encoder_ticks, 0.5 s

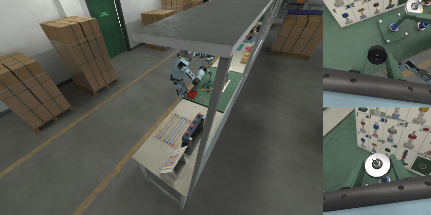R joints 72 31 -69 126 17 -78 -121, 499 -35 1024, 77 34 -54, 41 -91 0, 56. L joints 78 44 -45 122 76 -93 15, 461 156 1084, 30 -37 -88, -77 -63 0, 38. Torso joints 477. Base. Camera 441 -2267 2272, -28 67 -69, 94 32 -7
2873,2400,1260,3478,2245,1166,674,56,2931,2549,1540,3432,2907,993,2214,38,477,0,0,2048

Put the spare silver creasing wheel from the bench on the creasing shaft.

2858,2402,1250,3469,2224,1182,677,46,2931,2549,1540,3433,2907,993,2214,33,477,0,0,2048
